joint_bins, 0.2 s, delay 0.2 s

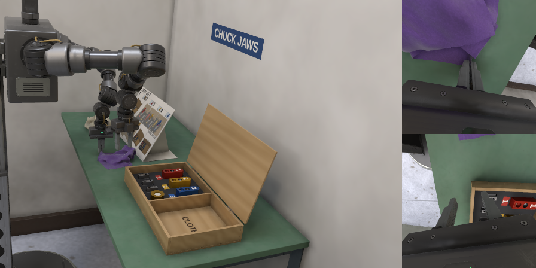R joints 98 22 -126 124 -57 -11 -99, 399 -179 170, 0 1 -100, 96 28 0, 50. L joints 73 12 -122 106 -59 -26 -91, 364 114 21, 1 -1 -100, -100 4 -1, 2. Torso joints 923. Base. Camera -34 -1774 880, 42 84 -35, 91 -40 12

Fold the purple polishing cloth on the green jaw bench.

128 128 128 128 128 128 128 115 131 137 129 137 131 126 126 10 128 128 128 128
